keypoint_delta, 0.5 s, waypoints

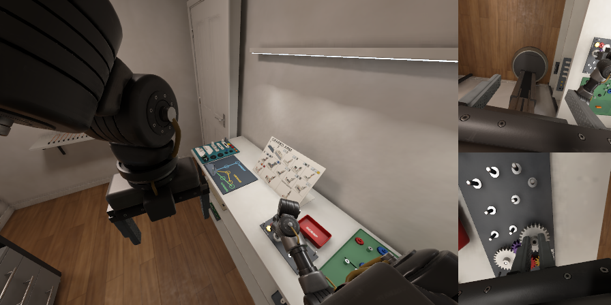R 244 759 391, 0 100 0, -82 0 -57, 13. L -102 263 157, 0 100 0, 92 0 39, 110. Base. Head -23 34. Camera 799, 0 57 83, 100 0 0

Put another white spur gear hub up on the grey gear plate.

R500506500508500506492500494 L500500500 B500500500
